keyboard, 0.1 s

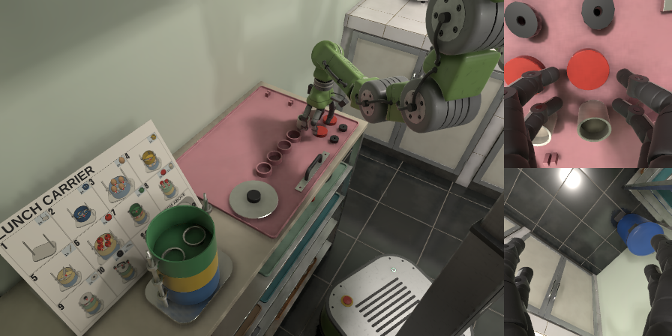R 678 658 1163, 0 100 0, -99 0 -12, 126, tips 18 -74 147, 18 74 147, -18 74 147, -18 -74 147. L 220 823 1001, 0 100 -1, -66 -1 -75, 58, tips 18 37 147, 18 -37 147, -18 -37 147, -18 37 147. Base. Camera 859, 0 72 69, 100 0 0

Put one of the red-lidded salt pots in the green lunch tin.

L> f5 x1
